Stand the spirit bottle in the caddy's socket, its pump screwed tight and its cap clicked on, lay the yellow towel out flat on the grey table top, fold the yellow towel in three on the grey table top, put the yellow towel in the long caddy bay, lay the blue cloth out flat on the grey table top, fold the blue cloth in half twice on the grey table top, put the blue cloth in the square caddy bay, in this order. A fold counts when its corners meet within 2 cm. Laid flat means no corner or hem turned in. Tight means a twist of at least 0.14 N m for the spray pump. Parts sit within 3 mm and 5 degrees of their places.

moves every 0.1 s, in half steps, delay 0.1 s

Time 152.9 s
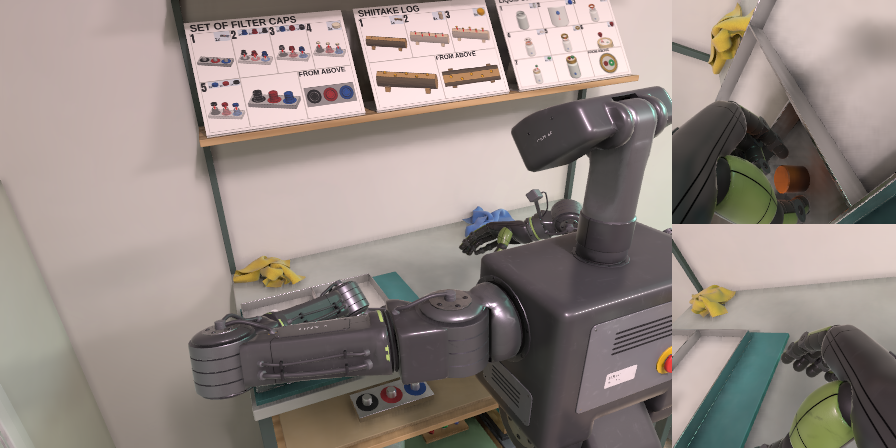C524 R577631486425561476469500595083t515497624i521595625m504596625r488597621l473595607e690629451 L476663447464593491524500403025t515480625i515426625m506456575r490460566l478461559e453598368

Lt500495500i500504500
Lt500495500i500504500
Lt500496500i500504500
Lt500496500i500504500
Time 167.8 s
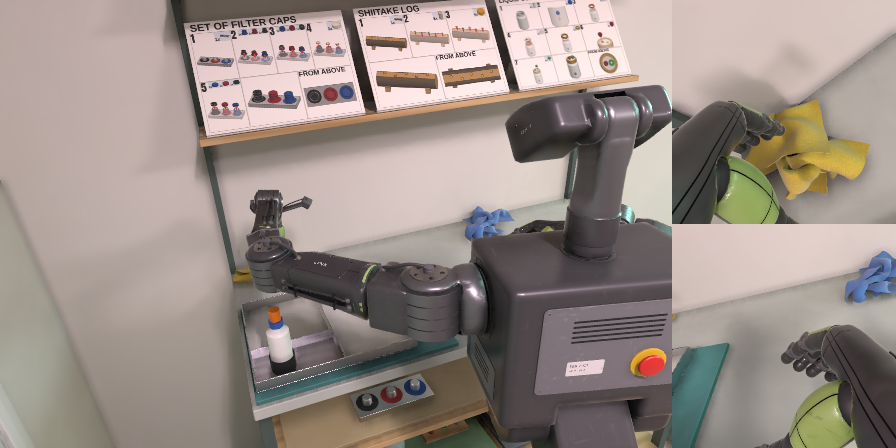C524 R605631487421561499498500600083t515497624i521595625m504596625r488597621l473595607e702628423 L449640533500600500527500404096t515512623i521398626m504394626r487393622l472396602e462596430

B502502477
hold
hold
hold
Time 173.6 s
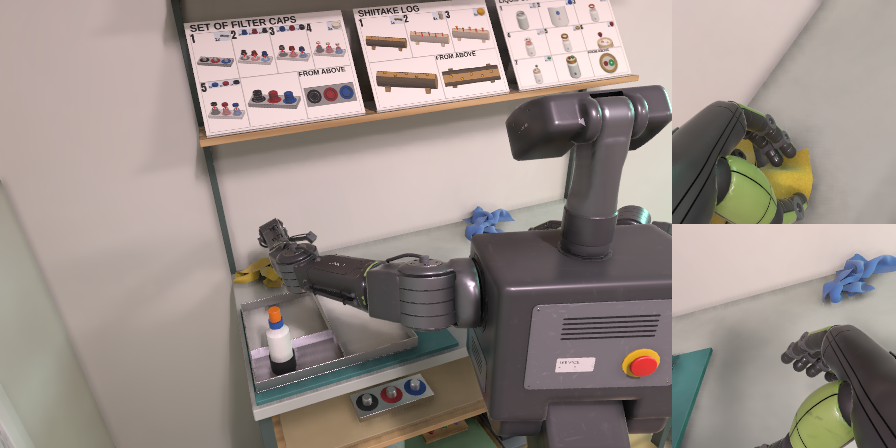C524 R610631487421561503504500600083t515497624i521595625m504596625r488597621l473595607e704628415 L454668541500600500486500401033t515477624i523430625m506430625r490460566l478461560e473609447

L501508499
L501496499t500500501
Li500499501
L500498497
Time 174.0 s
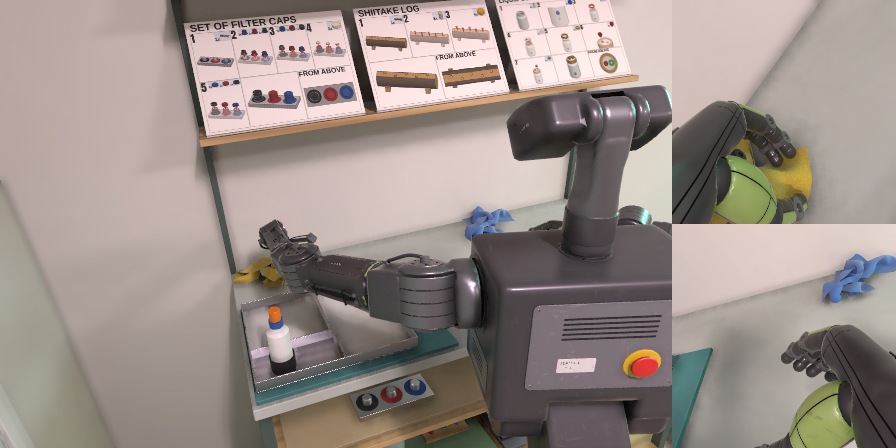C524 R610631486421561503504500600083t515497624i521595625m504596625r488597621l473595607e704628415 L454668541500600500486500401033t515478624i523430625m506430625r490460566l478461560e474610448

hold
Lt500499500
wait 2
Li501500499
L501502499t500496499i500503499m500503500
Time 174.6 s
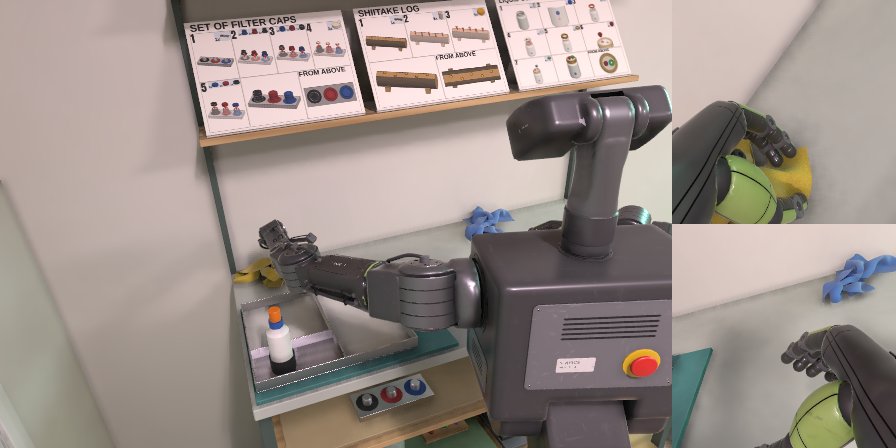C524 R610631486421561503504500600083t515497624i521595625m504596625r488597621l473595607e704628415 L454668541500600500486500401033t515477625i523429626m506430625r490460566l478461560e473609448

Lt501491498i500505499r500500499
Lt502482495i499509498m500507498r500500497l501500497
Lt503475492i498512497m500510496
L500502497t501483495i499509498m500508497r500500497
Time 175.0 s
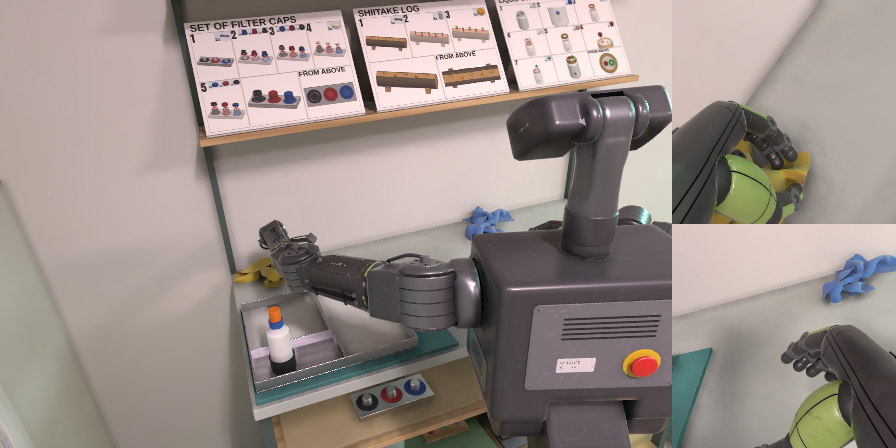C524 R610631486421561503504500600083t515497624i521595625m504596625r488597621l473595607e704628415 L454669541500600500486500401014t516464621i523437624m506435624r490460564l479461558e474610448

Lt500495499m500503499r500500497l501500497
Lt499503502i500501501m500500501
L500502497t499505502i500500501m500499501r500500497
Lt499506503m500499502r500500497l500500498
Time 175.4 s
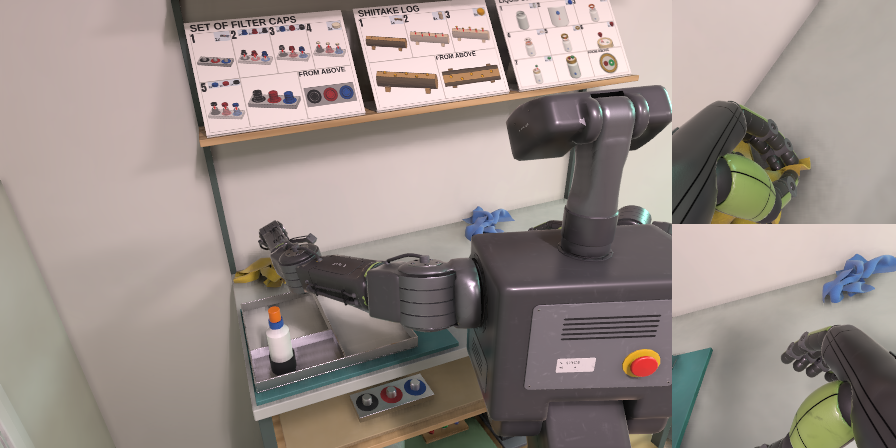C524 R610631486421561503504500600083t515497624i521595625m504596625r488597621l473595607e704628415 L454669541500600500486500401003t516457620i523441624m506439623r490460561l479461555e474610448

Lt499506502i501498501
Lm500499501r500499499l500499499
Lt500504501i501497501r500499501l500500501
Lt499504502i501498501m500501501r500500508l500501507
Lt500498500i500499501m500501500r500500506l500501506
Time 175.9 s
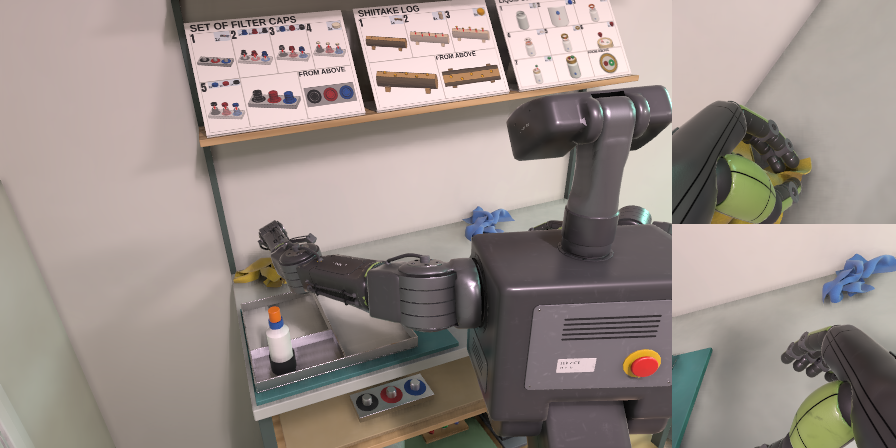C524 R610631486421561503504500600083t515497624i521595625m504596625r488597621l473595607e704628415 L454669542500600500486500401009t515464622i523441624m506438624r490459559l479460553e474610448

Lt501489496i499503499m500505498r499499502l500500501
Lt502483494i499507498m500508497r500500497l501499497
Lt502485494r500500497
L501502496t503479490i498511496m499511495r500500497l501499498
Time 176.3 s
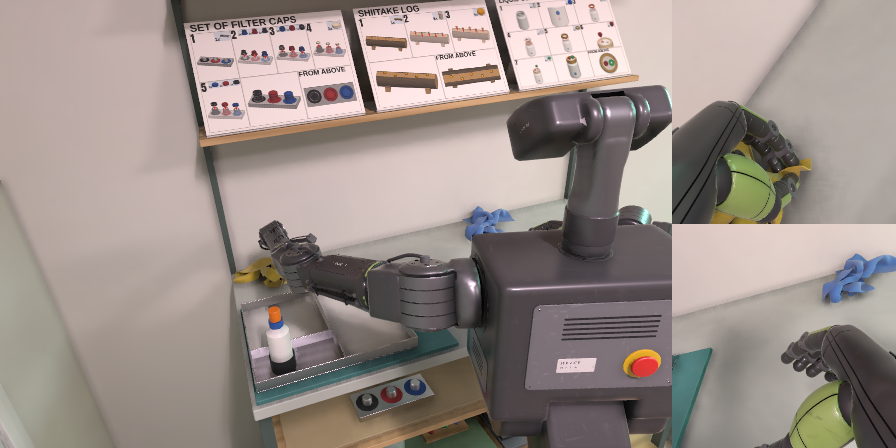C524 R610631486421561503504500600083t515497624i521595625m504596625r488597621l473595607e704628415 L454669542500600500486500401001t516458621i523443624m506441623r490459563l479461557e474610448

Lt503477488i498512495m499512494r500500497l500500498
Lt503477488l500500498
Lt503477488i498513495m500512494r500499497l500500498
Lt503476488r500499497l500499498
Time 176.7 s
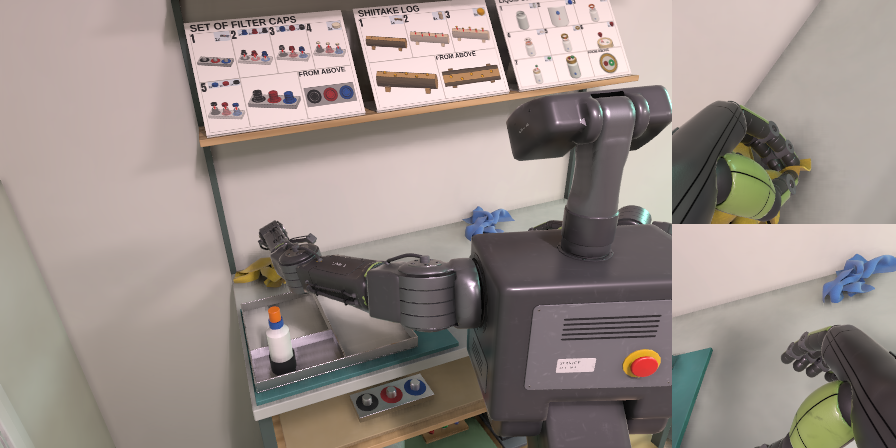C524 R610631486421561503504500600083t515497624i521595625m504596625r488597621l473595607e704628415 L454669541500600500486500401000t516456621i523443624m506443623r490460560l479460554e474610448

Li498514495m499513494l500499498
Lr499499498
Lt503475487i497515494l500499499
Lm499514493r499499499
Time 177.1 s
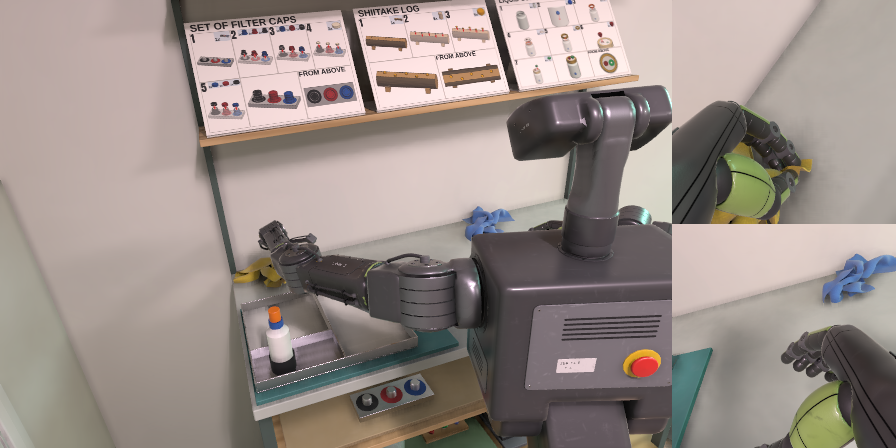C524 R610631486421561503504500600083t515497624i521595625m504596625r488597621l473595607e704628415 L454669541500600500486500401000t516456621i524444624m506443624r490458556l478459551e474610448

Lr500499499
L501496499500500500500
L504486496
L510472496
L517450497
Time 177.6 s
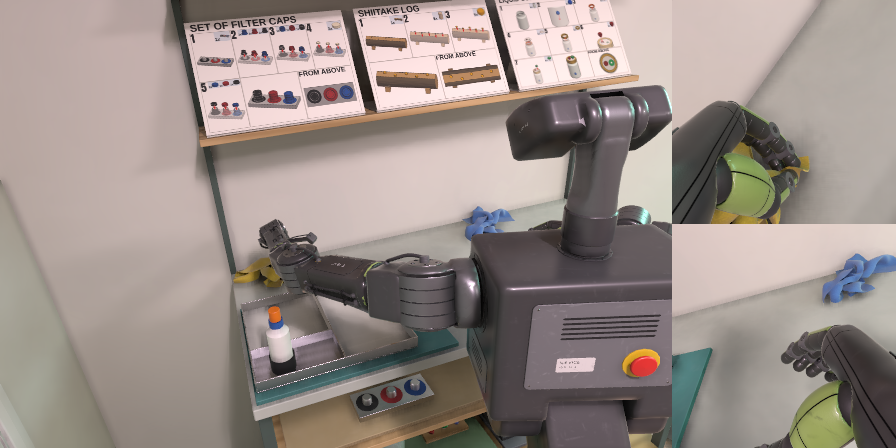C524 R610632487421561503504500600083t515497624i521595625m504596625r488597621l473595607e704628415 L455667541500600500486500401000t516455621i523444624m507443624r490457556l478458551e473609447

L525432498
L534426495i497515494
L541426496500500497500
L550428499500500494500
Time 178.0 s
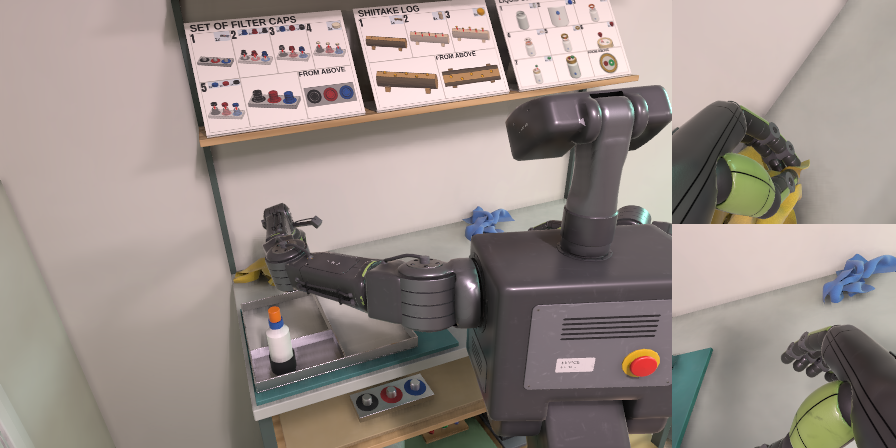C524 R610631486421561503504500600083t515497624i521595625m504596625r488597621l473595607e704628415 L461654541500600500486500401000t516455621i523444624m507443624r490457556l478458551e468605444

L558430502500498494500m498515493
L566434503499498493500t504475487
L571438504500498492500e504476507
L572440505500498492500m502513493
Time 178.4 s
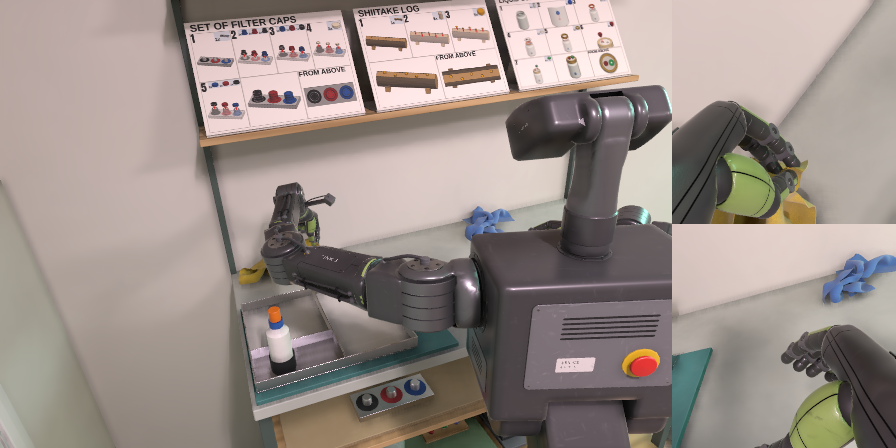C524 R610631487421561503504500600083t515497624i521595625m504596625r488597621l473595607e704628415 L473640542505600500488501401000t515455621i523444625m503445624r490457556l478458551e467600443

L573444504500498492500t504475486
L575448503500498492500m502513493
L574450501500498489500t503474486i498516493
L572450497502496484500
